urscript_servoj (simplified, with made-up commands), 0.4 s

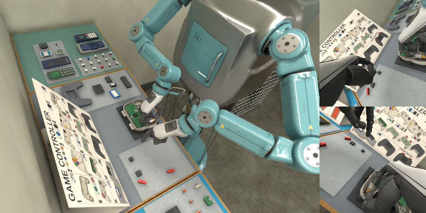R joints 43 12 -83 106 12 -87 90, 345 50 37, -13 17 -98, 99 1 -13, 12, tips 18 27 107, 18 64 108, 6 45 63. L joints 37 57 -58 127 34 -63 41, 399 191 109, 0 0 -100, -90 43 0, 0, tips 33 -78 95, 29 -110 122, 5 -40 64. Torso joints 408. Base. Camera 687 462 756, -44 -49 -76, -84 52 15
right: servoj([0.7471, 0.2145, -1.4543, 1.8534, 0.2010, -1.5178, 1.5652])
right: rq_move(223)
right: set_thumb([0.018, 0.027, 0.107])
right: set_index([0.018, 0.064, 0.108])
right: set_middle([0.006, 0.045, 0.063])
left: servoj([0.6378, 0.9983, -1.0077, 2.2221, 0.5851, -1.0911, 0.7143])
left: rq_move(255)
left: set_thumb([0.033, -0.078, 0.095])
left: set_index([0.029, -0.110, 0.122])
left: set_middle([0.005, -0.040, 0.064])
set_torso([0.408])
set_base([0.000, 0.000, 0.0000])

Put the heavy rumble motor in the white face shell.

right: servoj([0.7396, 0.2124, -1.4531, 1.8364, 0.1998, -1.5075, 1.5676])
right: rq_move(255)
right: set_thumb([0.018, 0.031, 0.105])
right: set_index([0.019, 0.060, 0.106])
left: set_middle([0.005, -0.041, 0.064])
